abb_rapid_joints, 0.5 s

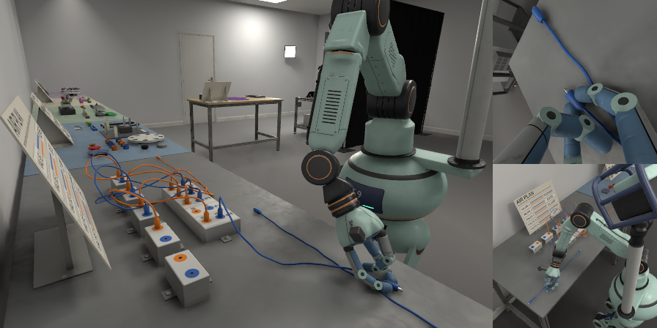R joints -17 45 110 73 41 28, 389 298 13, -13 65 -75, 15 -73 -66, 19, tips 0 28 102, 12 2 144, -11 2 144. Torso joints 286. Base. Camera 876 538 390, -53 -80 -30, -84 55 1
MoveAbsJ [-16.6,44.6,109.7,73.3,41.4,28.2], vmax, fine, tool0;
g_MoveTo 18.5;
Set_thumb [0.0,28.3,102.1];
Set_index [11.8,1.7,144.5];
Set_middle [-11.5,1.7,144.4];
Set_torso [286.0];
Set_base [0.0,0.0,0.0];

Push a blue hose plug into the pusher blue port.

MoveAbsJ [-16.6,44.7,109.7,73.3,41.4,28.2], vmax, fine, tool0;
g_MoveTo 3.5;
Set_thumb [0.0,28.8,102.8];
Set_index [-7.5,-2.9,132.0];
Set_middle [7.8,-3.4,131.9];
Set_base [0.1,0.1,0.0];
